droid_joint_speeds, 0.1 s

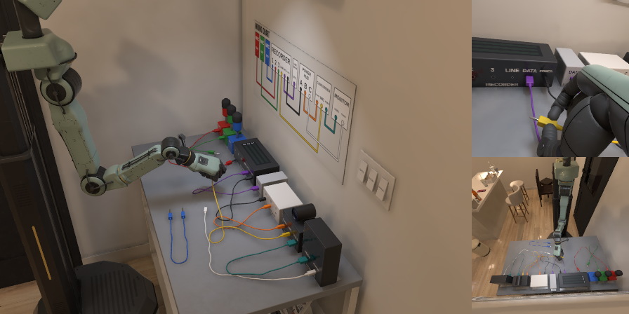R joints 17 1 120 12 -75 21, 599 -68 863, 26 34 -90, 88 -47 8, 0, tips 23 42 128, 25 67 131, 8 54 76, -13 52 67. Torso joints 601. Base. Camera 211 -1566 1894, 26 81 -52, 95 -32 -1

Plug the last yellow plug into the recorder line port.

[-0.34, -0.06, 0.01, -0.66, 0.19, 0.69, 1.00, 0.000, 0.000, 0.000, 0.000, 0.000, 0.000, 0.000, 0.000, 0.000, 0.000, 0.000, 0.000, 0.000, 0.000, 0.000, 0.00]
